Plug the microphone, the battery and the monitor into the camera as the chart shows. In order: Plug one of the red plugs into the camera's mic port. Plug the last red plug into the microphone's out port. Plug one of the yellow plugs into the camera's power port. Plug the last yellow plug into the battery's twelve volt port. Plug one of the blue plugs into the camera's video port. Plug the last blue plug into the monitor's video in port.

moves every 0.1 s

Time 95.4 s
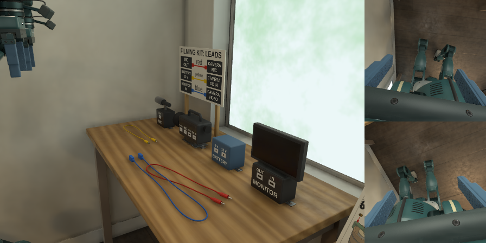C518 R400525422500600499535499406110e393505358 L370530492501600500536500407110e322511539

hold
R500498500 L500497500
R500491500e500491500 L500491500e500491500
R500483500e500482500 L500483500e500482501
R500477500e500478500 L500477500e500478500
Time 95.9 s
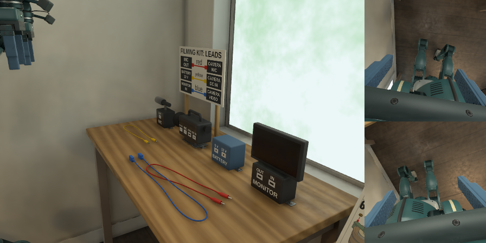C518 R400519422500600499535499406110e393501358 L370524492501600500536500407110e322507539

R500474500e499478502 L500474500e501478498
R500477500e499479502 L500477500e500479499
R500480500e500480500 L500481500e500480500
R500480500e500480500 L500480500e500480500
R500480500e500480500 L500480500e500480500
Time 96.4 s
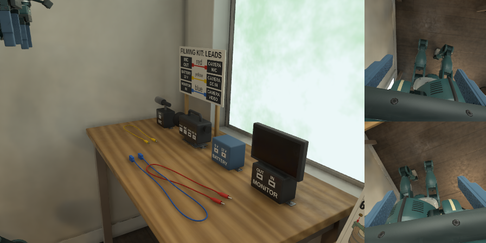C518 R400507422499600499535499406110e392489359 L370512492501600500536500407110e322495538

R500485500e501482498 L500485500e499482502
R500493500e502488497 L500493500e499488503
hold
hold
hold
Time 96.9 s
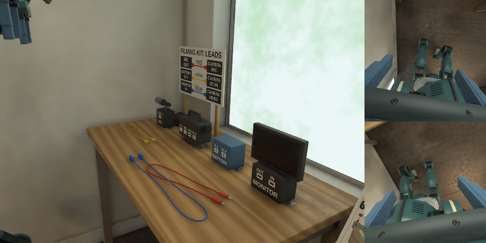C518 R400504422499600499535499406110e393484358 L370509492501600500536500407110e322490539

hold
hold
L500500499
L501501498498499500500
L503503495496498500500
L505504492494497499500
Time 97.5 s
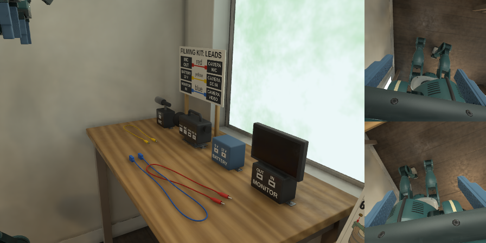C518 R400504422500600499535499406110e393484358 L371510490501600496538496408110e322490539

L506506489492496499500
L507507486490495500500
L509507483488494500500e501504503
L510506480485492500500e500505504
L511506477483490501500e502507506
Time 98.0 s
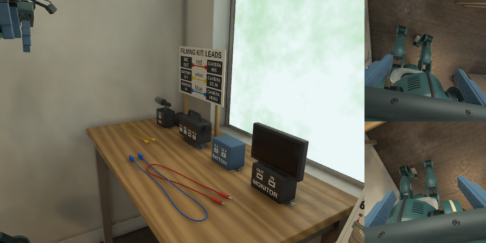C518 R400504422500600499535499406110e393484358 L376513481503596474549475417110e323493541

L512505476481489502500e503509506
L514503474479487503500e502510507
L515500473477485505500e503511507
L516497473475484507500e503512508
L519494474473482509500e502513509
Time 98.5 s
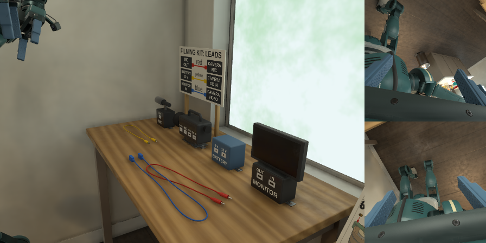C518 R400504422500600499535499406110e393484358 L384513466507577437572453450110e325498545

L521491477472480511500e502514509
L524488480471479513500e501515509
L528486485469477515500e501515509
L531485491468476518500
L534485499467475520500
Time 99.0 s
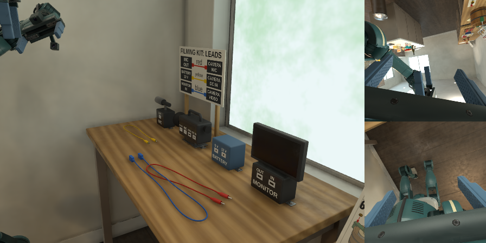C518 R400504422500600499535499406110e393484358 L400506459524536410594468512110e326506549

L539487507466474522500
L542491516466474524500
L544497525465473525500
L544504533465473526500
L543513541465472527500
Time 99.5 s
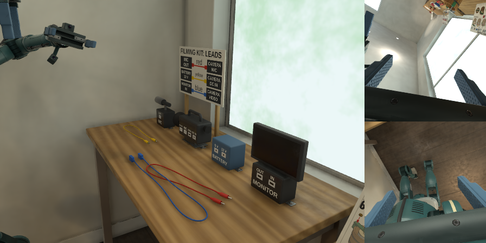C518 R400504422500600499535499406110e393484358 L424505472562499421573538557110e326516554

L540522547465472527500
L536530553465471527500
L531534557464470527500
L526533559462470527500
L519527554463472525500e499507502
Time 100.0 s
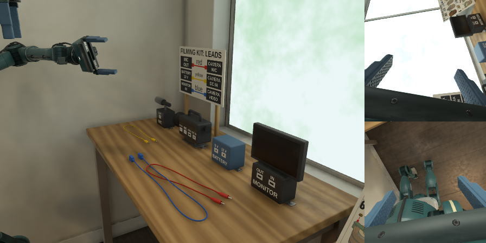C518 R400504422500600499535499406110e393484358 L441523502595503468507595530110e324524557

L511519544466476522500e501506501
L505513533468481519500e502503500
L502510524471485518500e502498499
L499511518473486518500e503499499
L495514512474488517500
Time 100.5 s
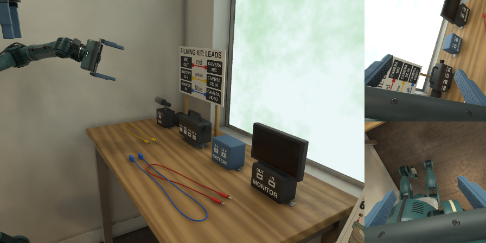C518 R400504422500600499535499406110e393484358 L442531517595529492470590469110e325525557

L491520510474488519500
L487528509474487521500
L482540510473485524500e502508501
L477552513473482527500e499513503
L472557514476480527500e498513503
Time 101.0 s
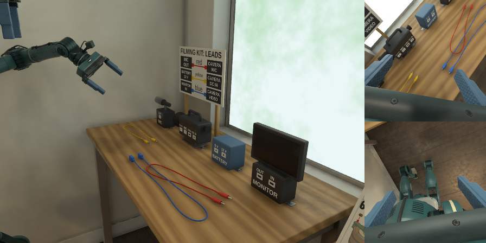C518 R400504422500600499535499406110e393484358 L431552522575565494456543421110e325528558

L469556514481479526500e497513503
L468551513485480524500e496512503
L470543511488483521500e497510502
L473536509491485518500e496508502
L476529506494487515500e496508502
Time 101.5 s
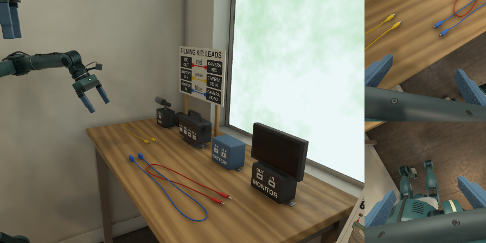C518 R400504422499600499535499406110e393484358 L415576528545589496477507403110e322534559

L480522504495490512500e498506501
L485515503496493508500e498506501
L490510503498495505500
L495505501499498503500
hold
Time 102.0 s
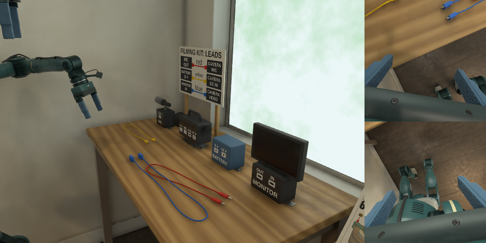C518 R400504422500600499535499406110e393484358 L409582529535594495486500401110e321537560

hold
hold
hold
B505498499
B513494498
B523490496
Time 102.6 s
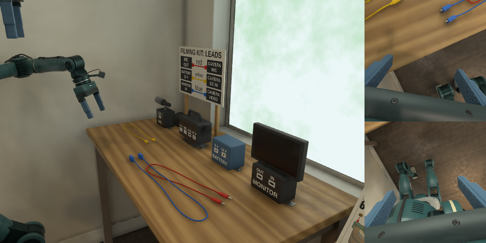C518 R404503421500600499535499406110e395484357 L413582528535594495486500401110e324537560

L502501500 B533486494
B541482492
B548479491
B553477490
B557475490
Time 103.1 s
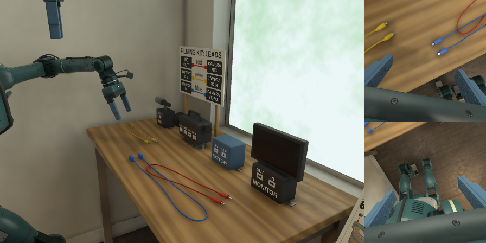C518 R432504417500600499532499405110e419484354 L445582524535594494482500402110e354537558

B559475489
B559475489
B558475489
B555475490
B550478491
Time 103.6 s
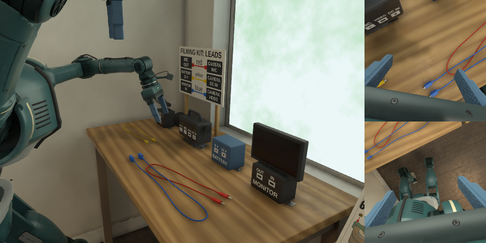C518 R467504411499600499528499404110e451484348 L484583517534594492478500402110e395537555

B544481492
B537484493
B529487494
B519491496
B510496498
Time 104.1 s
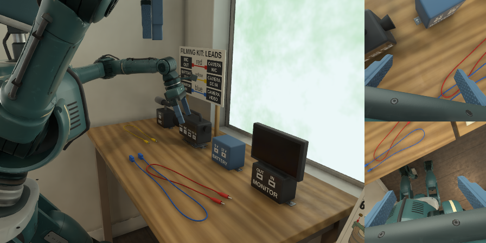C518 R485504407499600499526499403110e470484344 L504583513534594492476500403110e419537552

hold
hold
hold
hold
hold
hold
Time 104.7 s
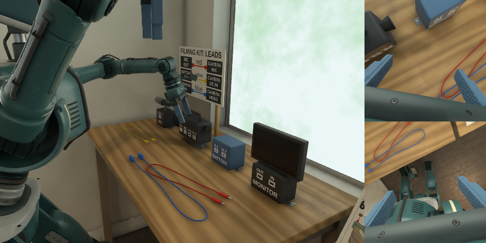C518 R484504407499600499526499403110e471484344 L504582513534594492476500403110e420537552

L501500499500500500460
L504503491500502500460
L508507481500504500460
L513511470500506500460
L516514461500507500460
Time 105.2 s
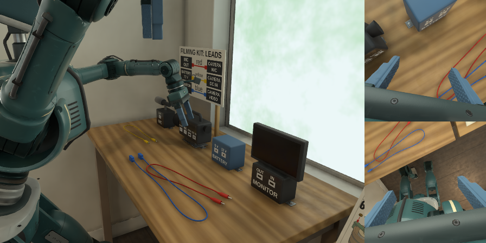C518 R484504407499600499526499403110e471484344 L508585505533594490471500404083e426538550

L518516456500508500460
L519516455500509500460e535503479
L519516455500509500460e534504477
L519516456500509499467e531506476
L519517456500509499500e530509473
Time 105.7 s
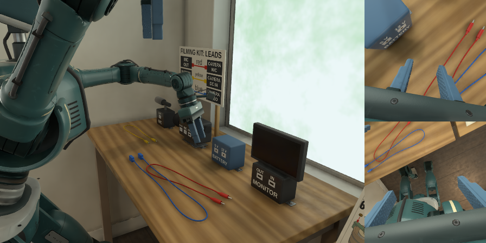C518 R485504407499600499526499403110e471484344 L518594480531594485455500411038e444541538

L520517455500509500500e529509471
L520517455500509500500e529510467
L519517456500508499500e526510466
L518518457500508499500e524511464
L517520458500508500500e521512463
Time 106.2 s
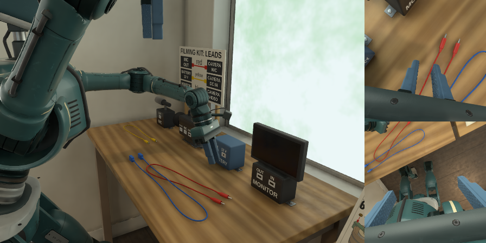C518 R484504407499600499526499403110e471483344 L528604455528594480441500419023e460546519

L515519464500508500500e516512467
L513516471500507499500e512510472
L510511480500504499500e508506479
L506508487500502499500
L503505492500502500500
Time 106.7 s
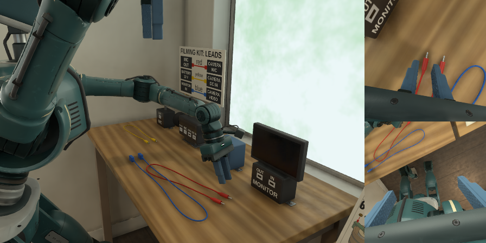C518 R484504407499600499526499403110e471484344 L534612441526594477433501426023e466551504

L501503496
hold
hold
hold
hold
L499507501
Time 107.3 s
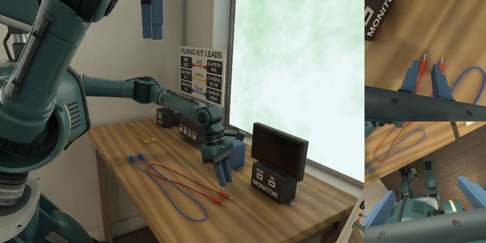C518 R484504407499600499526499403110e471484344 L534613440526594477432501427023e466552503

L498514503500499499500
L497519503
L497520502499499500500
L499517501
L500512501500499500500
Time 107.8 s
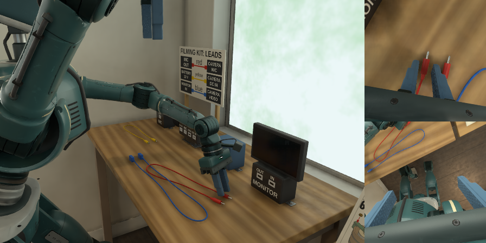C518 R485504407499600499526499403110e471484344 L533623441527593476433500426023e465557504

L500506500
L500503500
L500502500
hold
hold
L500500500500500500477
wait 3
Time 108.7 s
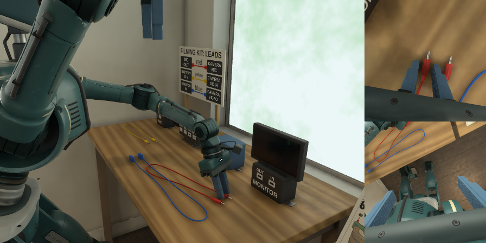C518 R485504407499600499526499403110e471484344 L533624441527593477433501425023e465558504

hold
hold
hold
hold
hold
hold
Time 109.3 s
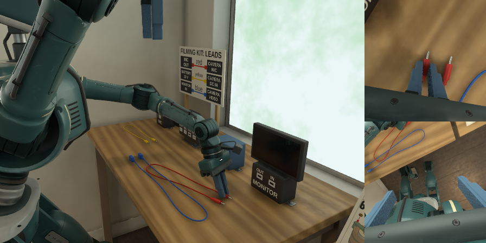C518 R485504407499600499526499403110e471484344 L533624441527593477433501425011e465558504

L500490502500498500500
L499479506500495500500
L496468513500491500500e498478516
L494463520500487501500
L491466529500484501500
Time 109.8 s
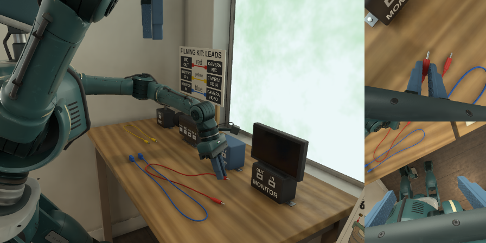C518 R484504407499600499526499403110e471484344 L531609448530594481447500415012e464550510

L487475536500483500500
L485484543500483500500
L484493548500483501500
L483499548500483501500e476495532
L482500549500483500500e475494530
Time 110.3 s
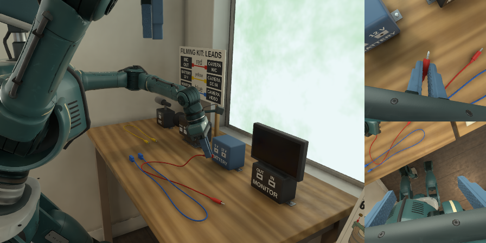C518 R485503407499600499526499403110e471484344 L523603473535593492477500403011e453545529

L482501549500483500500e473495529
L483501549501483500500
L483500549501483501500
L483500549500483501500
L482501549500483500500
